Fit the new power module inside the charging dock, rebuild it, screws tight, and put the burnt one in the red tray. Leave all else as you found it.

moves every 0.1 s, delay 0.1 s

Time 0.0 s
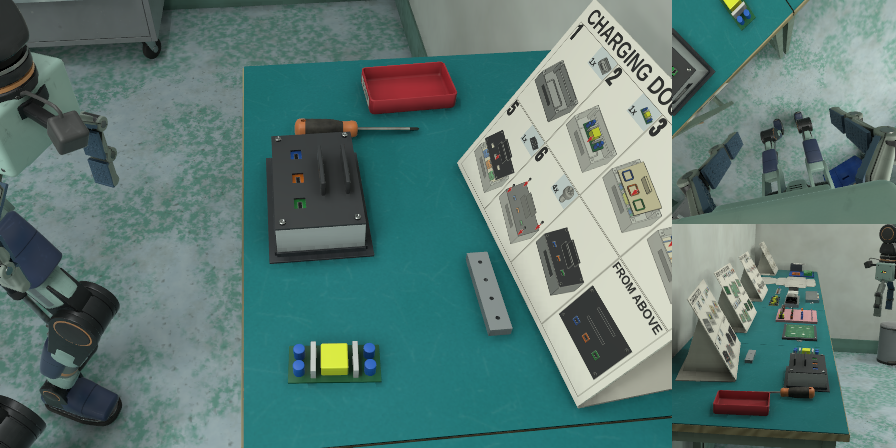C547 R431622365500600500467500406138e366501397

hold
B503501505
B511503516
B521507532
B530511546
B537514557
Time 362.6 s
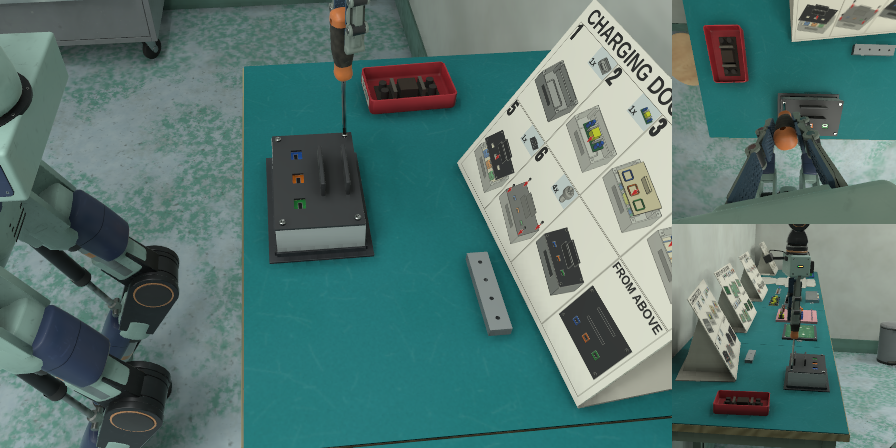C547 R503612445501600499518499402030e423507433

R501504499502560500500e500501512
R499504500501559499500
R499504501501559499500
R499504500501559500500
R499504500501559500500
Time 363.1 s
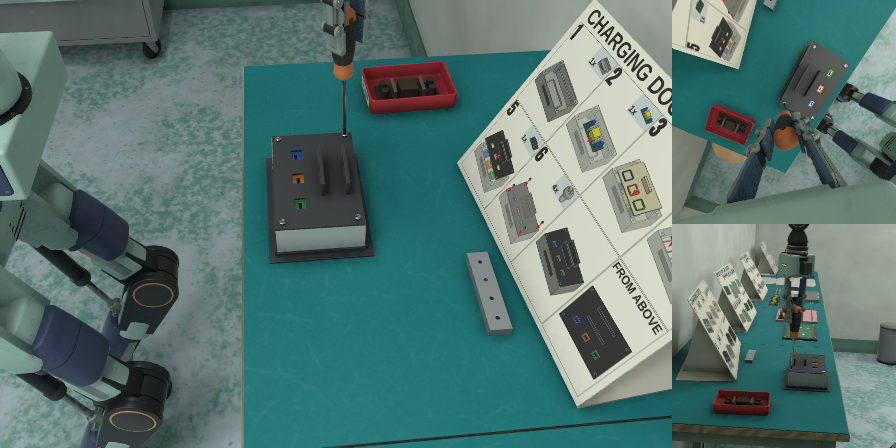C547 R503612444500600499420500440030e422507439

R498504501501560499500
R498504501501560499500
R498504501501559500500
R498503501501555500500
R499499502501535500500
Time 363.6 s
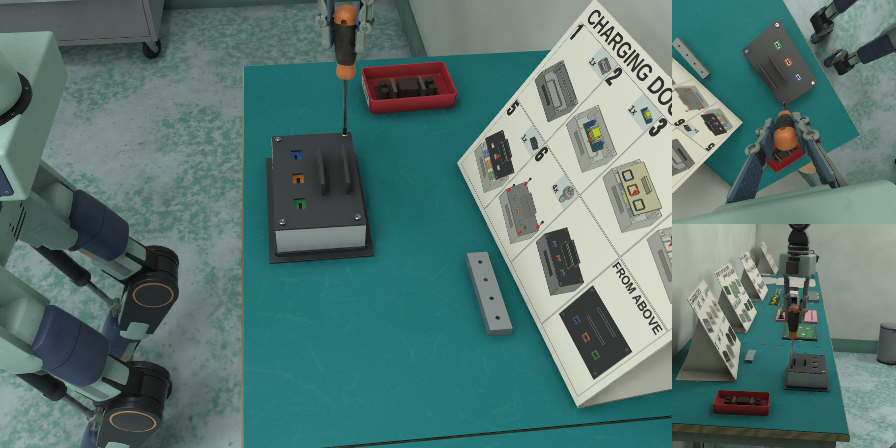C547 R502612444500600500411500545030e420508444

R500494502500508500500
R501493501500478500500
R501496499501454500500
R502499500501444500500
R502499500500442500500
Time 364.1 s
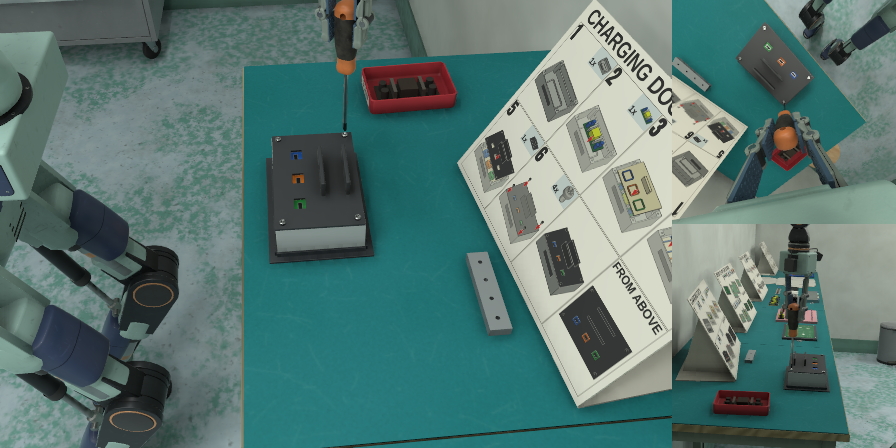C547 R502610444500600500402500519030e420507441

R501499501499443500500
R501500501500443500500
R501501501500442500500
R501500501500442500500
R501500502500443500500
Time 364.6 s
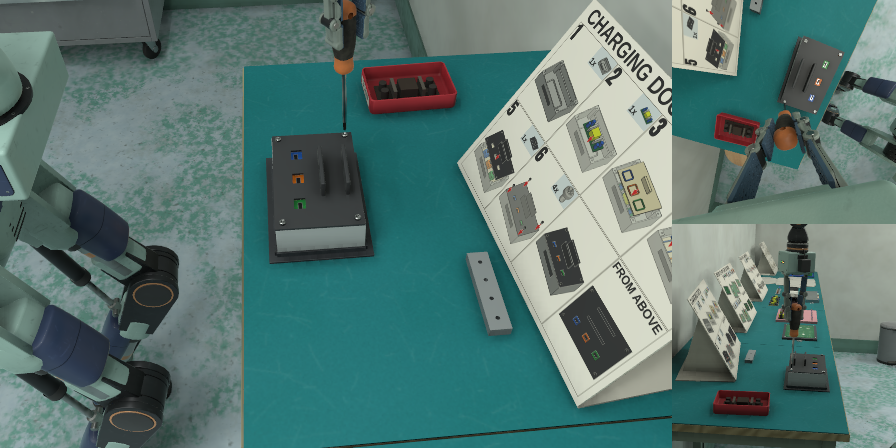C547 R503610445500600500439500421030e421506435

R501500502500443500500
R500500501500442500500
R499499502500442500500
R499500502499443500500
R499500501499443500500
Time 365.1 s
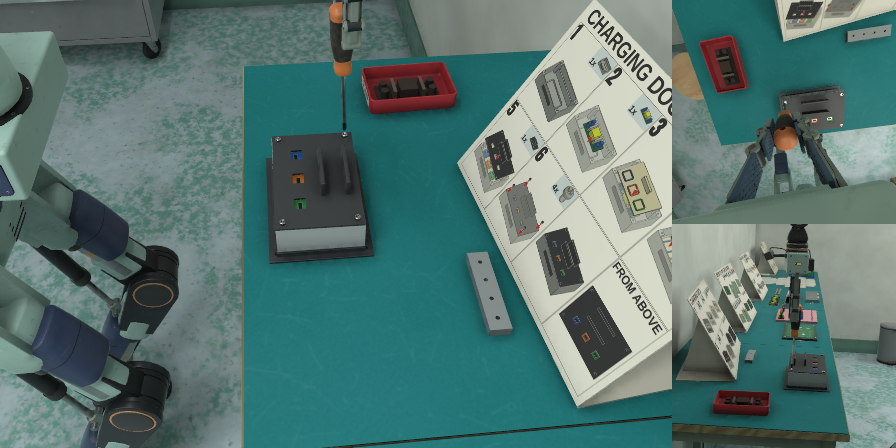C547 R503610446500600500544500410030e422506431

R498500501500442500500
R498500500500442500500
R498500500500442501500
R498500499499443501500e500500496
R498501499500442500500
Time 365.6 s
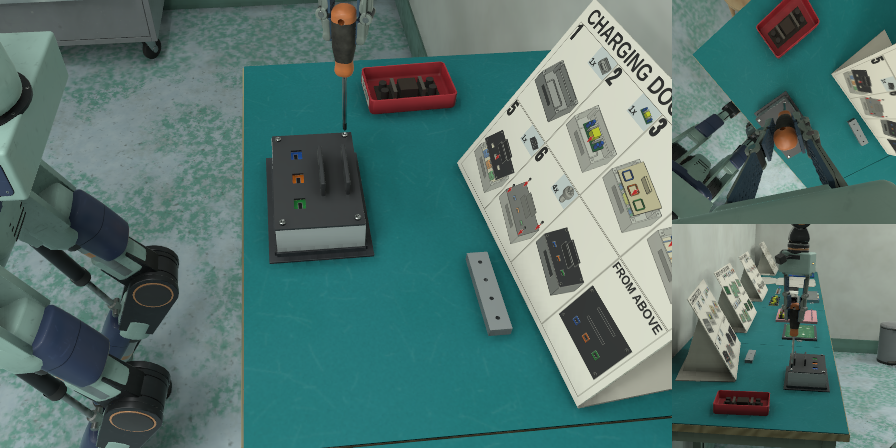C547 R502610446500600500600500499030e423506427

R498500499500442500500
R499500498499442500500
R499501499500446500500
R499505499500467500500
R500509499500488500500
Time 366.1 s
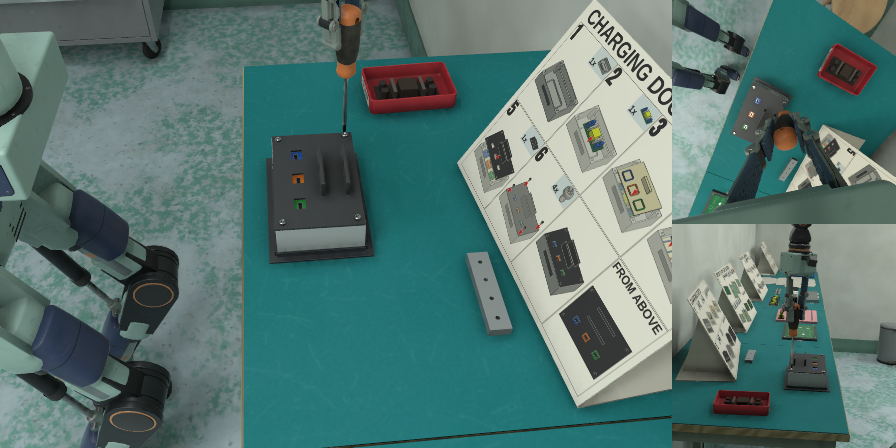C547 R501611446500600500553500585030e423506423

R500507500
hold
hold
hold
R500504501501525500500
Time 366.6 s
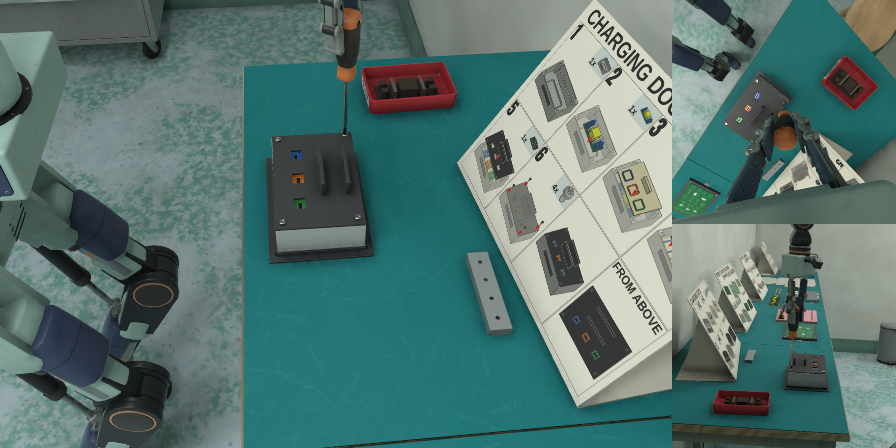C547 R501612445501600500549500587031e423506423

R501504502501549500500
R501504502501558500500
R501504502501559500500
R502504502501558500500
R502504502501558500500
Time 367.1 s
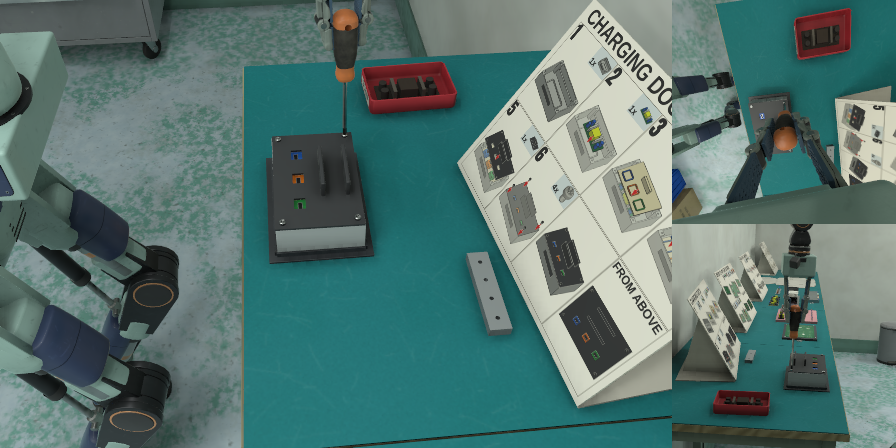C547 R501612446501600500600499504030e423506427

R502504501501559500500
R501504501501559500500
R501504500501560500500
R501504500501560500500
R501504500502558500500
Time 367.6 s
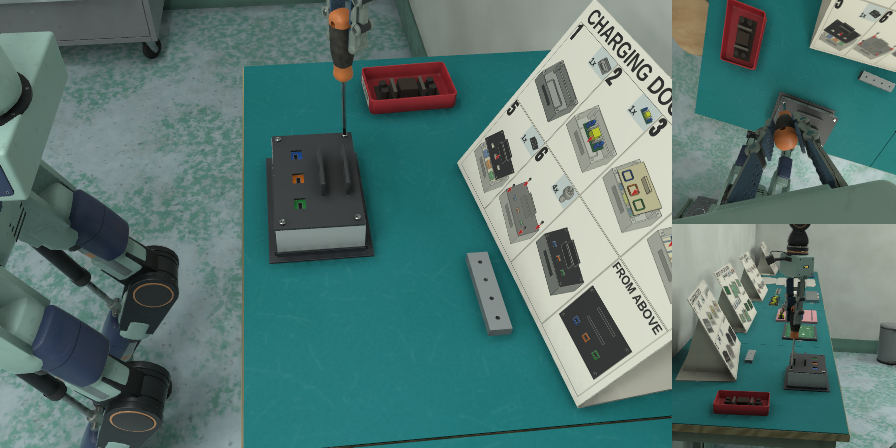C547 R502612446500600499548499412030e423507432

R501504500502559500500
R500504500501560500500e499502512
R500504500501560500500e498502513
R499504500501559499500
R499504500501560499500
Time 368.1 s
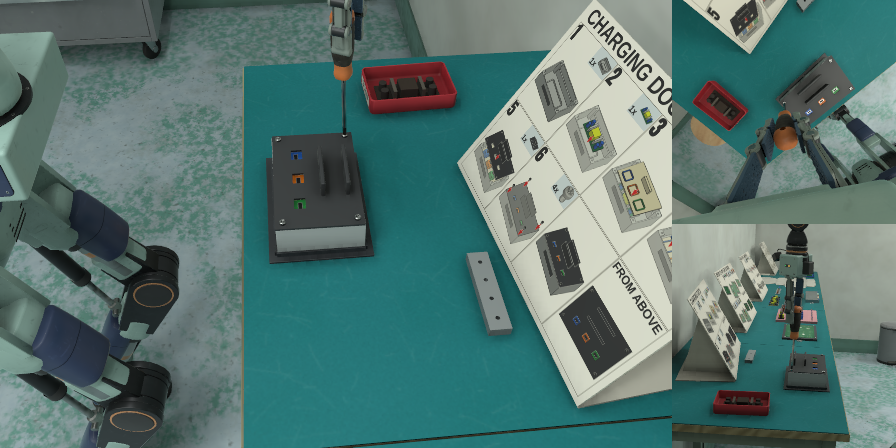C547 R503612445500600499443499418030e422507438

R499504500501559500500
R499504500501559500500
R498504501501558499500
R498504501501560499500
R498504501501559500500
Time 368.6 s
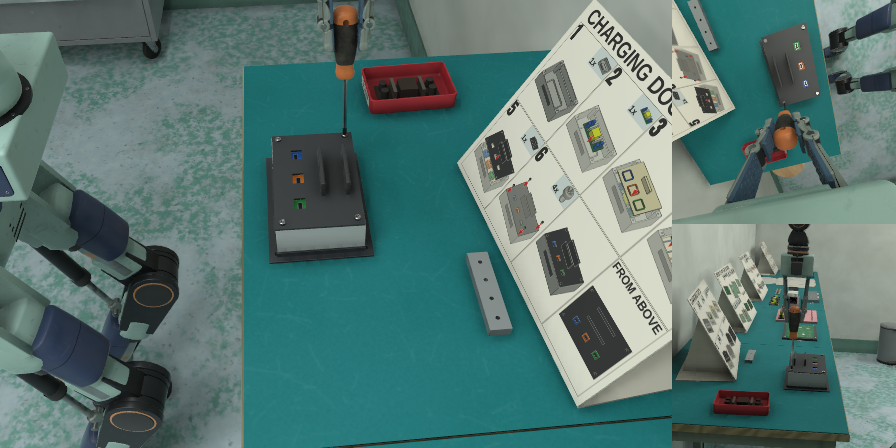C547 R502612444501600500401501514030e421508443

R499503502501555500500
R499499502501535500500
R500494501500508500500
R501493501501478500500
R501496500501454500500
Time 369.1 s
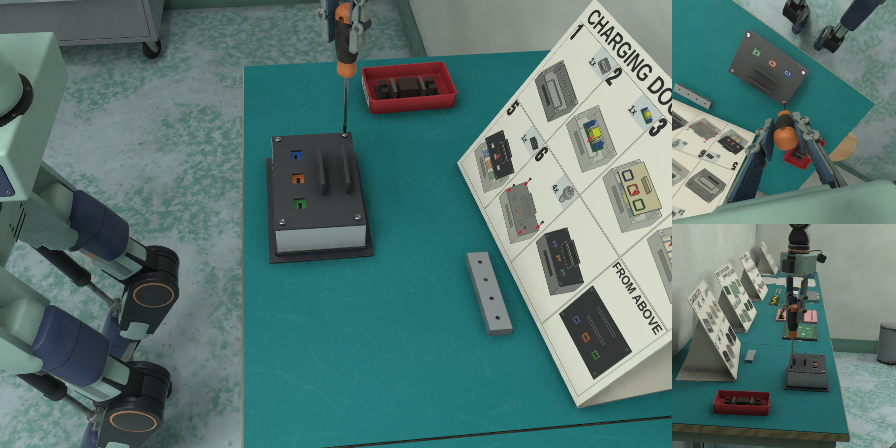C547 R502611445500600500412500548030e420508444

R502499500500445500500
R502499501499443500500
R501499501499443500500
R501500500500442500500
R501500501500442500500
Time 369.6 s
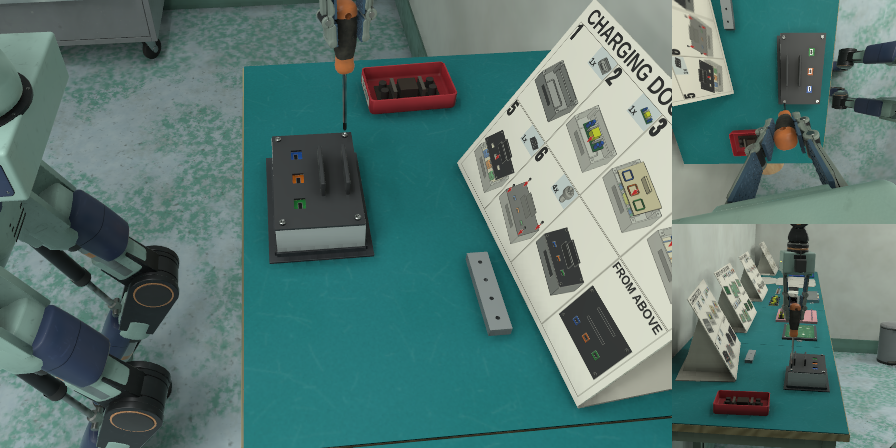C547 R502610445500600500417500445031e421507438

R501500501500442500500
R500500502500442500500
R500500502500443501500
R500500501499443500500
R500500501500442500500
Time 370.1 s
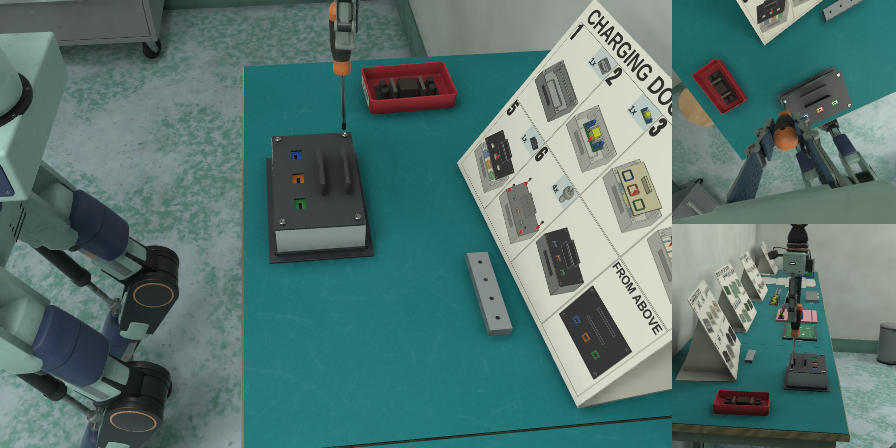C547 R503611446500600500512500401031e422506433

R499500501500442500500
R499500501500442500500e501500496
R498500501499443500500
R498500501499442500500
R498500500500442501500
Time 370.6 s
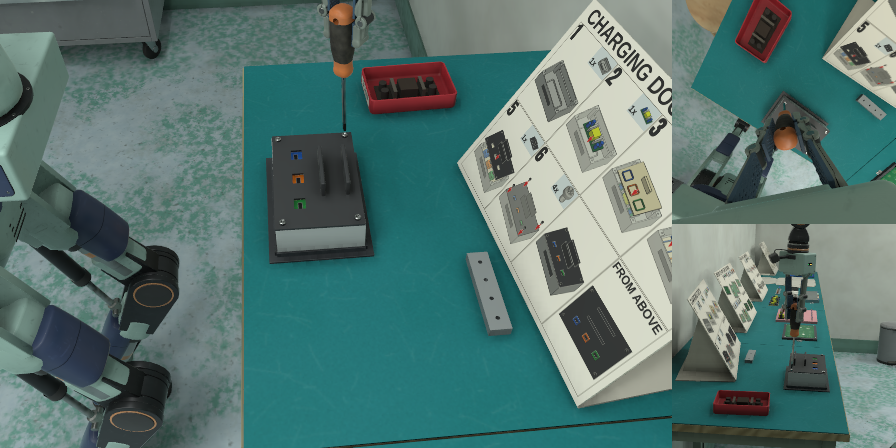C547 R502611446501600500594499467031e422506430

R498500499500443501500
R499501499500442500500
R499500499500442500500
R499500499499442500500
R499501499499446500500
